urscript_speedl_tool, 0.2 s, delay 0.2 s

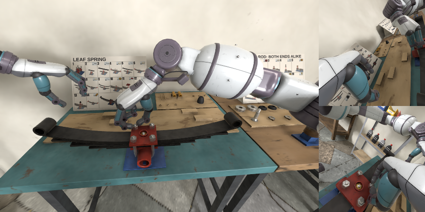R -86 279 326, -6 100 -2, -92 -7 -39, 3, tips 22 41 133, 28 73 136, 9 55 79. L -334 214 423, 19 97 18, -69 26 -68, 57, tips 21 -19 153, 30 -97 155, 6 -96 155. Base. Head -4 31. Camera 383, 0 52 86, 100 0 0

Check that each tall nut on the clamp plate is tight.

speedl(in_tool([0.001, 0.002, 0.000, 0.00, 0.00, 0.00]), a=5) # right
rq_move(246) # right
set_thumb([-0.010, -0.030, 0.010]) # right
set_index([0.000, 0.026, 0.009]) # right
set_middle([0.000, 0.000, 0.000]) # right
speedl(in_tool([0.000, 0.000, 0.000, 0.00, 0.00, 0.00]), a=5) # left
rq_move(134) # left
set_thumb([0.000, 0.000, 0.000]) # left
set_index([0.000, 0.000, 0.000]) # left
set_middle([0.000, 0.000, 0.000]) # left
set_base([0.000, 0.000, 0.00])
set_head([0.00, 0.00])
